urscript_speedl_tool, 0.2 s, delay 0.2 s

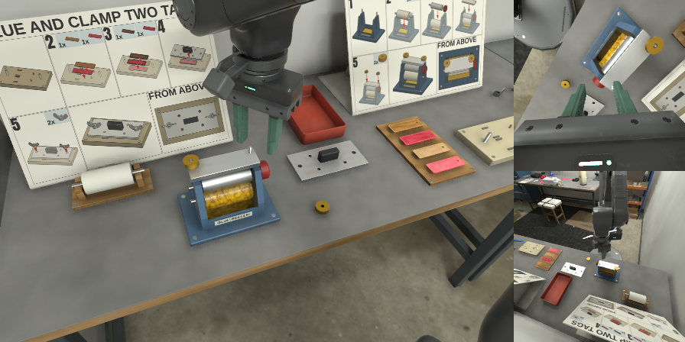R 9 360 410, 0 100 0, -88 0 47, 42. Base. Camera 535, 2 72 69, 100 -2 0

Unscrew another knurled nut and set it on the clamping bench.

speedl(in_tool([0.035, 0.050, 0.000, 0.00, 0.03, 0.70]), a=5)
rq_move(157)
set_base([0.000, 0.000, 0.00])
